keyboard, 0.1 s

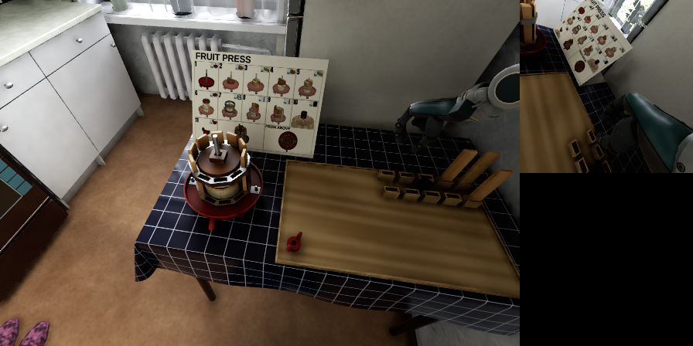R 354 399 438, -1 100 0, -42 0 91, 22, tips 15 28 125, 24 65 125, 6 65 125, -10 40 66, -21 39 60. Base. Camera 597, 0 76 65, 100 0 0

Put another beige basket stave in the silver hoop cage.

> d28 f4 w3 e4
